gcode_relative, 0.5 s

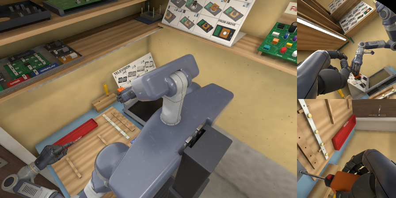R 540 -158 1007, 71 -5 -70, 0 100 -7, 36, tips 14 20 125, 21 70 125, 4 70 125, -13 70 122, -27 68 109. L 425 306 1044, 2 -84 -54, -1 54 -84, 0, tips 33 -78 95, 28 -109 122, 5 -40 64, -10 -37 59, -22 -38 55. Base. Camera -147 290 1828, 49 -50 -72, -72 -70 -1

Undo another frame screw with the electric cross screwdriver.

T1 G91 G1 X0.2 Y0.9 Z-7.0 A0.0 B0.0 C0.0 S20.5
T1 M100 (index) 0.3 1.4 -0.3
T1 M100 (middle) 0.9 0.5 0.0
T1 M100 (ring) -0.1 -0.6 -1.0
T2 G91 G1 X-0.1 Y0.4 Z0.0
